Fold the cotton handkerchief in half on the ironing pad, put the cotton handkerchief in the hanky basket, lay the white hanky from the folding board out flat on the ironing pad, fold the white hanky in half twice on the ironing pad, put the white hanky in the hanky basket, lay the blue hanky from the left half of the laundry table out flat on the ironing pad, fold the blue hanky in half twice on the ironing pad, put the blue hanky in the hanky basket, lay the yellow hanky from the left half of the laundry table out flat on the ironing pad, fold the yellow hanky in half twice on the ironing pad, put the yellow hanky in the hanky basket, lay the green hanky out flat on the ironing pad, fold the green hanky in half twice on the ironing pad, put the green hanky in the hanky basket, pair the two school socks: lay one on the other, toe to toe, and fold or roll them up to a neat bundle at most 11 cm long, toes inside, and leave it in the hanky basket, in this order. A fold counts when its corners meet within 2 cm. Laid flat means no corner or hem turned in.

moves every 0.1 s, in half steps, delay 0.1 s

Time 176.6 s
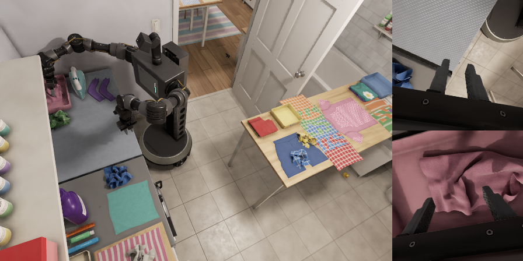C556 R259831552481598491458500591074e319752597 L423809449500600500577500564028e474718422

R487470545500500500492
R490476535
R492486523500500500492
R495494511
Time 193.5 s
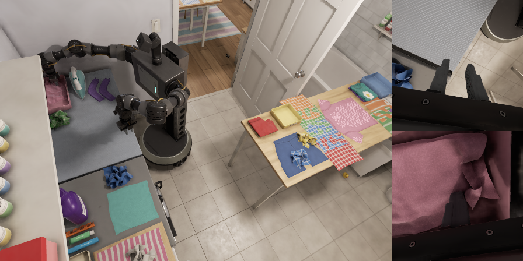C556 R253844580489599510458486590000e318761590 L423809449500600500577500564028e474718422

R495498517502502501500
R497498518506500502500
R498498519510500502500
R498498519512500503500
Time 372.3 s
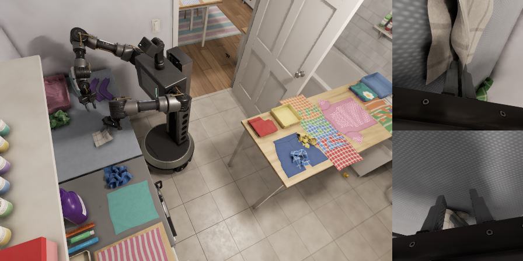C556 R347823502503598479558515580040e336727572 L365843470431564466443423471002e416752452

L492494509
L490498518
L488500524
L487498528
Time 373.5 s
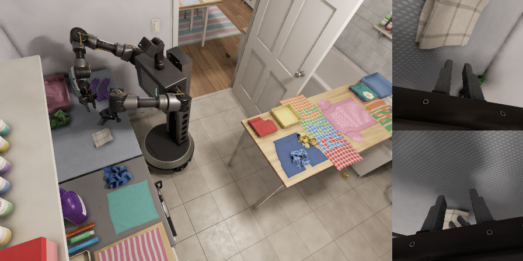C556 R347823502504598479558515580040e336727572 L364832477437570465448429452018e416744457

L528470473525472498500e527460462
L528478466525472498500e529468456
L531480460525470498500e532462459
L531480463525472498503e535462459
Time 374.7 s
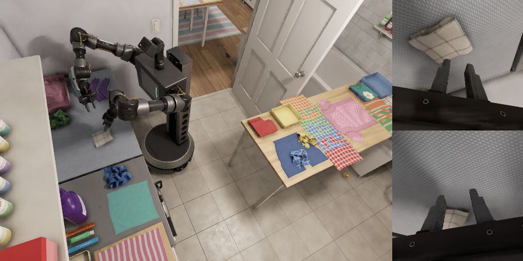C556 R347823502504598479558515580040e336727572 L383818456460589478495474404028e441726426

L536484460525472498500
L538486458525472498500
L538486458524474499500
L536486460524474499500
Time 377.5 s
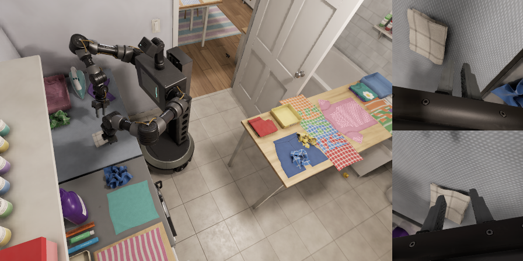C556 R365826490484592464555538574040e342726552 L391819438476596517556528422013e463738403

R544512466487502512500e550498416 L457528529501504496500
R538516464488502514500 L457530526503504497500
R537520463488502514500 L457532526503504497497
R535522461490502512500 L458532525501504496505
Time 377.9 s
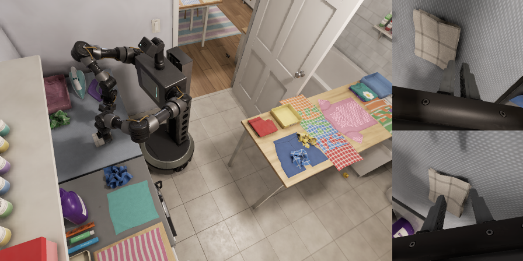C556 R375829482474586456552551569040e355726530 L381826445481596519553527420005e449743410

R533522460490502512500 L458534525501504496500
R532522462488502514500 L458536525503504497500
R533522460488502514500e566536428 L459538523503504497500
R533522460490502512500e556548437 L459536521501504496500
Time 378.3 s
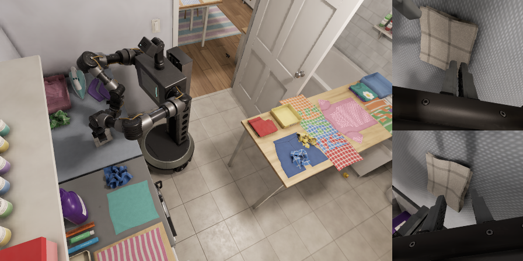C556 R382834474466579450547561564040e368732514 L372833450485596522552527419005e439748418

R528524461488502511500 L459536521500502497497
R515526463491500508500 L468538520501502498500
R503526469496500505500 L481540513
R495522478 L491534505
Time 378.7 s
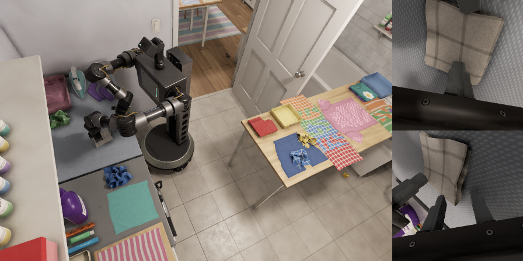C556 R386839467460574445544567559040e375739506 L366840454487597523551526418000e432753424

R494516485499500502500e487526500 L496526502
R495508493e485522503
Re493508502
L500500500
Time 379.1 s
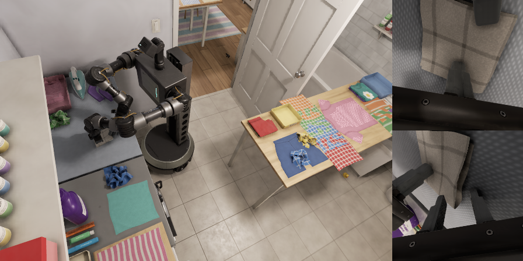C556 R385842463460573445543568559040e374744506 L364845455487597523551526418000e431757425

hold
hold
hold
hold
R494502492511500493510 L500498500514500496500
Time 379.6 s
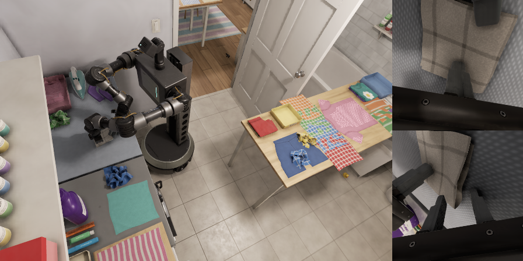C556 R385842463460573445543568559040e373744506 L364845455487597523551526418000e431757425

R489500485519500487514 L498498499528500492500
R487502481524500481500 L497498497535498490500
R490504484524500481500 L498498499533498489500
R492506488519500487500 L500498500525500492500
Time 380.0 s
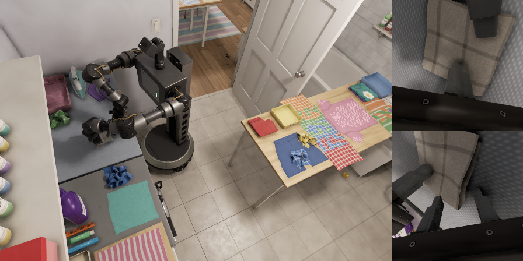C556 R384842461466582454548558566054e366743511 L364845454491592537553536423000e431760424

R492504488508500494500 L500498500514500496500
R492502491
R492498494495500503500 L500500500
R491494498487500510500
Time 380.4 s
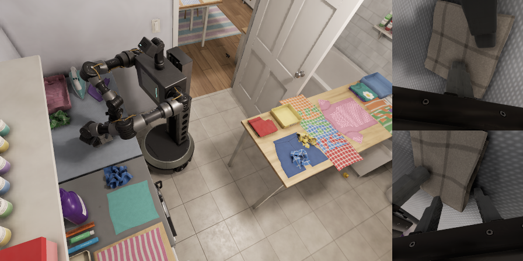C556 R382842459471587461552549570054e363743514 L364845454495588548555543428000e430762425

R493492499481500513500
R497492500487500510500
hold
hold
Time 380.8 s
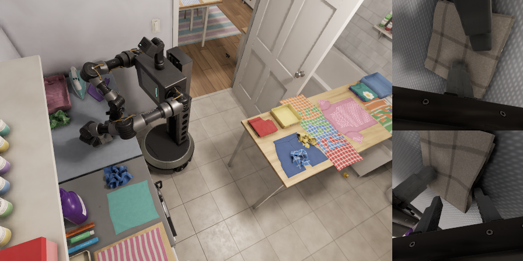C556 R381841458465581453548559565054e364743512 L364845454495588548555543428000e430762426

hold
R499498502488500508494
R499496504479500516500
R500496506473500519500e545510465
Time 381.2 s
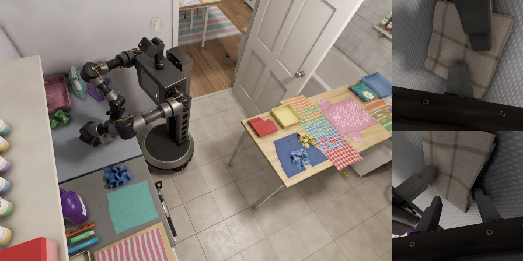C556 R381841459464579451547561564054e365744512 L364845454495588548555543428000e430762426

R497498503475500518495
R493502502481500513500 L500502500
R492504501487500510495
R488504498
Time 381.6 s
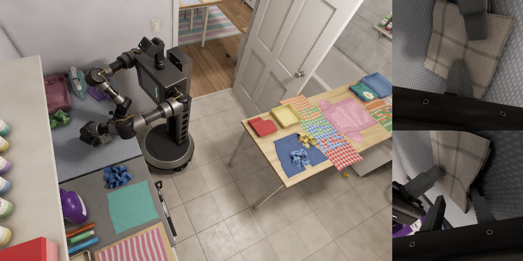C556 R380841459455565438539576552043e373747505 L364845454495588548555543428000e430762426

R488502495497500503500
R490500497
hold
hold
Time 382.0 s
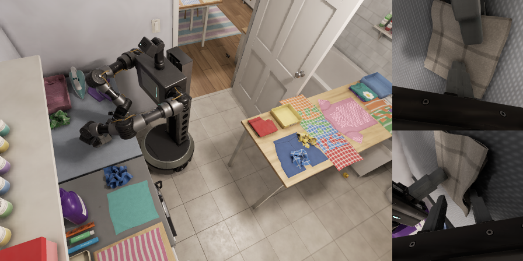C556 R378841459453561436536579550038e373748505 L364845454495588548555543428000e430762426

R500500500500500500503
R500500500500500500503
R500500500500500500503
R500500500500500500495
hold
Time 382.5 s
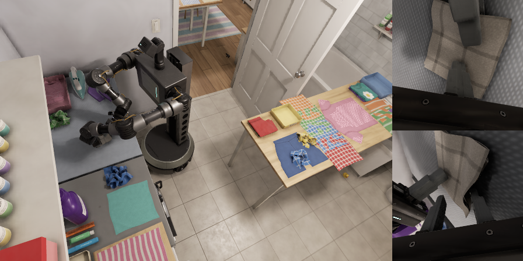C556 R378841459453561436536579550041e373748505 L364845454495588548555543428000e430762426

hold
R502502501500500500495
R502502504
R505502507500500500495
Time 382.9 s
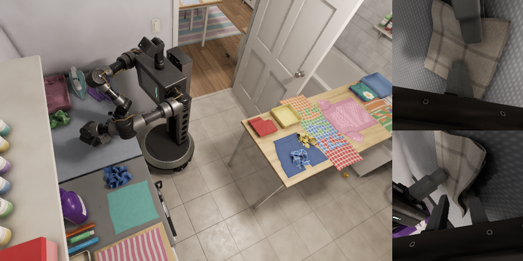C556 R378841459453561436536579550031e373749505 L364845454495588548555543428000e430762426

R505502507
R505504507500500500495
R505504507
R503504505500500500495
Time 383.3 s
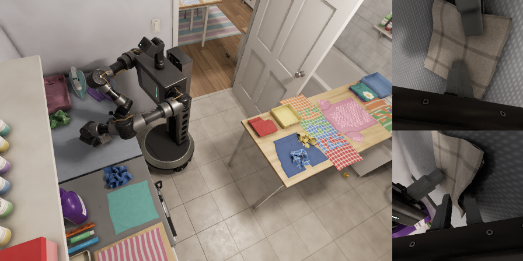C556 R379842460453561436536579550021e374749504 L364845454495588548555543428000e430762426

L501498498
R498500499500500500495 L506482487
L512462471500498500500
R501498498500502500497 L526444454497492500500
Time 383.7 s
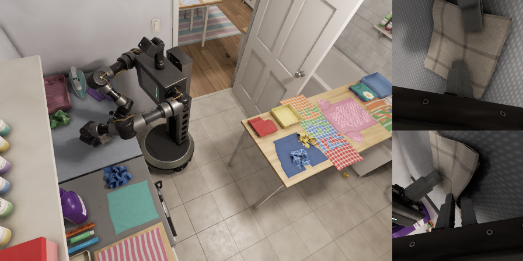C556 R379842461454562436536579550011e375750504 L365842452495588548555543428000e431760424

L542434444494484500509
R503498500500500500497 L557432441490476502500
L563436443487468503514e599452426
L565440445485466503500
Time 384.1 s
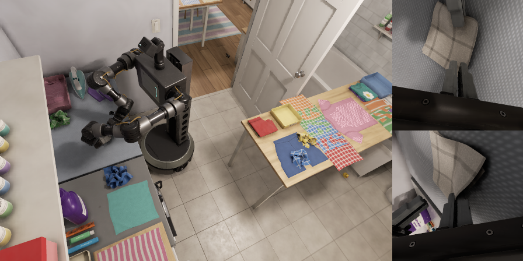C556 R379842460453562436537579549002e375749504 L374829441487590542563540434014e447751410

L566440446485466503500
L562444451487468503500
R500500500500500500504 L556452455489470501506
L542464465492478501500
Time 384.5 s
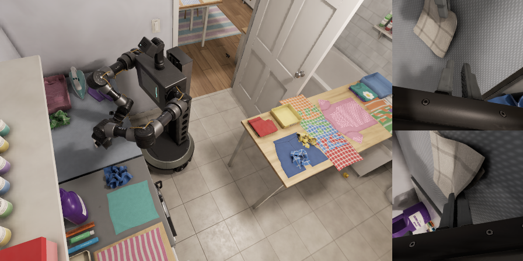C556 R379842461453561436537579549002e375749504 L385819431477593530576536445014e462745402

L526476478494486500500
L512488489
L504496495
L500500500
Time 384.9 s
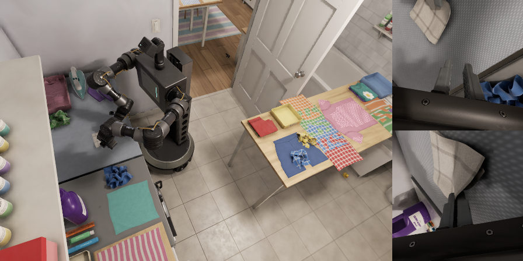C556 R379842461453561436537579549002e375749504 L392813426473594522582534453020e471741399

hold
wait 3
R499500502500500500516
hold
hold
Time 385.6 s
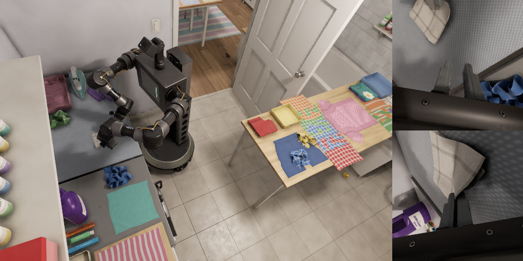C556 R379842461453561436537579549007e375750504 L392813426474594523581534453020e470741399

hold
R502500501504500498506
R503498500511500493500
R503496503519502487510
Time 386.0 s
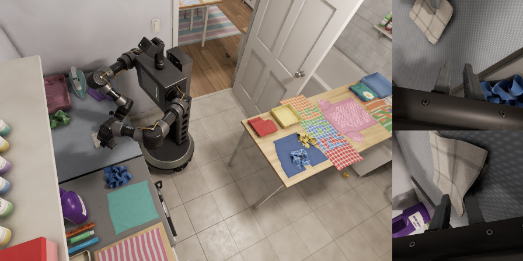C556 R379842461454562437537578550024e374749504 L392813426474594523581534453020e470741399

R503496505527502481500e454466540
R506500508531502476507
R508502509531502476500
R508504509532504475500
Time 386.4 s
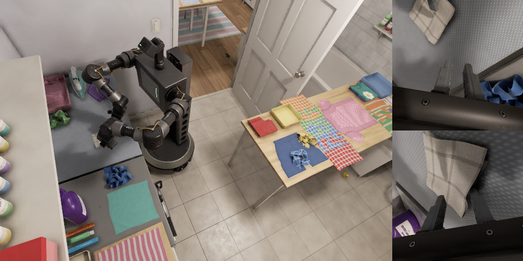C556 R380842462461577449546564561041e366744511 L392813426474594523581534453020e470741399

R505502507532504475500
R502498507532504475500
R502496507529504475500
R503496505529504475500e494494508
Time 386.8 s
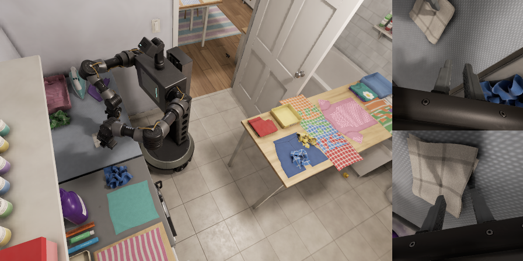C556 R381842463475592469557540572041e361742516 L392813426474594523581534453020e470741399

R502496504528502479500
R502494504523502482506
R503496503516502487500
R502498501509502492500
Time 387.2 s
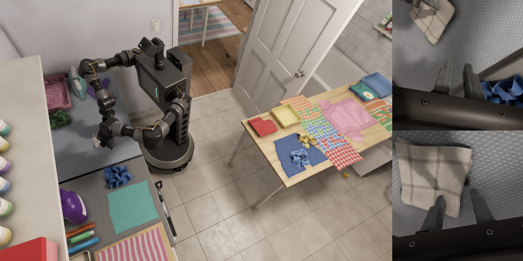C556 R381841464490599488563516576041e360741517 L392813426474594523581534453020e470741399

hold
hold
hold
hold
hold
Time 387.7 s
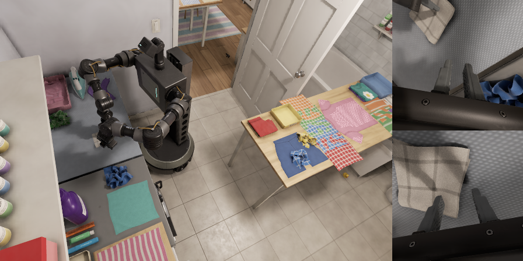C556 R382841464493599492564511576047e360742517 L392813426474594523581534453020e470741399

R503498500497502503500 L489508509501504498500
R504496498492502506500 L480516520503512500494
R507496498488504511500 L470526530506518500500
R508494496486504514500 L463530534507522501500
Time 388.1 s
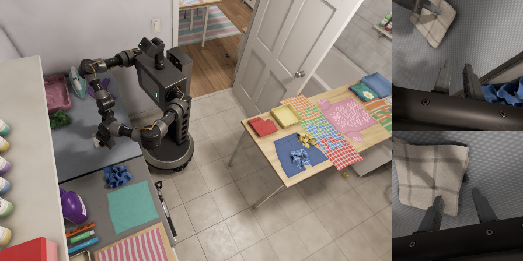C556 R382840464490599488565515575047e360741517 L389816428476594525579534449020e468742400

R512492495483504514500 L459534536508524499496
R512492495483506514500 L458534538508526499495
R511494496484506513500 L459536539508526499500
R509496495486504514500 L459534539507526501500
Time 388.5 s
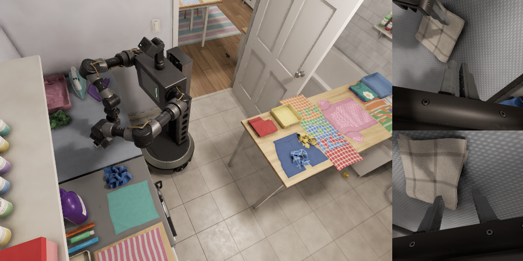C556 R385839463479595478565530569047e363740515 L381823436482592535569537438008e457747404

R508500494484502516500 L461534537507524501500
R506502492484502516500 L461534537507524501497
R504504493484502516500 L461536537506520500500
R504506493484500516500 L462538539506516500500
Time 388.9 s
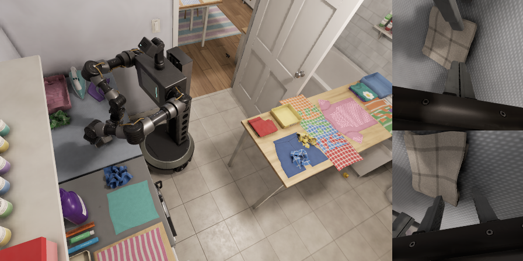C556 R386839461469590468563544564047e367740511 L373830444489590542557541429000e444751412

R502506494484500516500 L465540539503510500500
R502506494484500516496 L469542537
R501506490486500514500e532508477 L476542532
R495508488488500511500e525510482 L482542524
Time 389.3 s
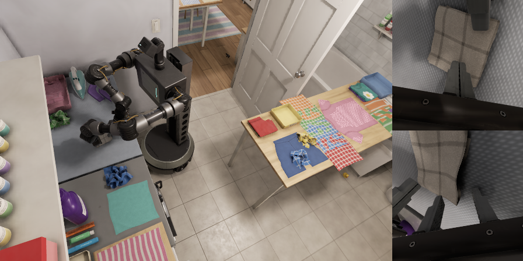C556 R386840460459581458556559558043e375742506 L365839453492589545553542426000e433759422

R492508488492500506500e513508490 L491534514
R491508489 L496526507500500500500
R488504490499500502500 L500512503
R488500490 L502504501
